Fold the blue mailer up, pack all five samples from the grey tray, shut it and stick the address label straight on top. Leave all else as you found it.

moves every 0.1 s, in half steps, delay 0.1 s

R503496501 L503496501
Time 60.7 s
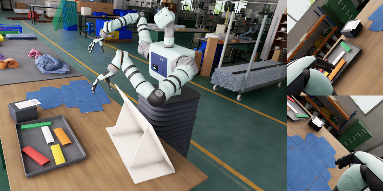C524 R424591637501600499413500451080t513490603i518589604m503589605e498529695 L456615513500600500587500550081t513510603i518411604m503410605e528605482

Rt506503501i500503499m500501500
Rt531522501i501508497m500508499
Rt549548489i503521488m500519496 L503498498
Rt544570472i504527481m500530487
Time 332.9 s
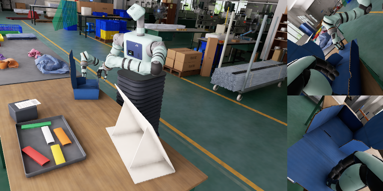C524 R390663675500600500508500400001t513534603i517547604m504549604e430650746 L439632607490599510574514434041t512488604i518434606m504434606e529593570

Rt499488503i501509503
Rt499488503i501509503m499503502 L497496506501500502500
Rt499488503i501510503m499503502 L488492520505502509500e494502501
Rt499488502 L478482535511506515500e488504502
Rm500503501 L467472551519508521500e481508504
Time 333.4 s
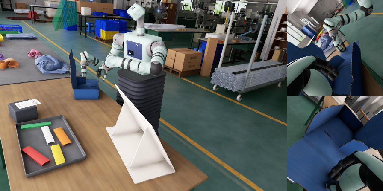C524 R390662675500600500508500400006t513530604i518549605m503549605e430650746 L438631610486598513572519433041t512488604i518434606m504434606e529593570

Rm500503501 L458460567527506528500e476514507
Rt499490501i500510502 L452446578533504534500e473518508
L446434583538500538500e467520511
Rt499492502 L442424581543494540500e463524516
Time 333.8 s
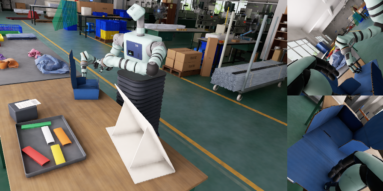C524 R390662675500600500508500400010t513527605i518549606m503550606e430650746 L427621626466588534562548438041t512488604i518435606m504434606e524595571

L439416575548486540500e461526520
Rt500495502 L439414564550478536500e457530522
Rt500495501 L438422549552468528500
Rt500496500i500508501 L438438533549460518500e452532529
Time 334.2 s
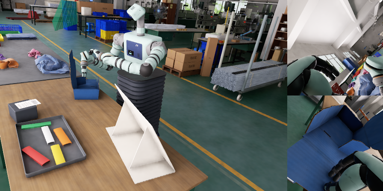C524 R390662675500600501508501400012t512526605i518551606m503551606e430650746 L413602642440559554550581468041t512488604i518435606m504434606e514599575

Ri500507501 L440458520544454505500e452532534
Rt500497500m501500500 L445490512536448491500e453532538
Ri500506501 L456520511528448477500e452530541
Rt500498501 L469548515516452463500e453526543
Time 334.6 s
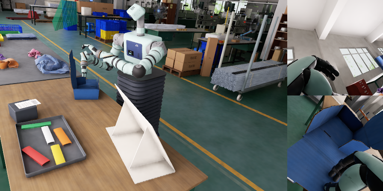C524 R390662675500600500508500400013t513526605i518551606m504551606e430650746 L400596645422544545554584512041t512488604i518435606m504434606e504605581

Rt500499501i500505501 L485570522503458452500e456522543
Rm500499500 L506582531493466447500e456518545
Rt499500500 L525586536484476443500e460516543
Ri500503501 L539582540477486442500e462512542
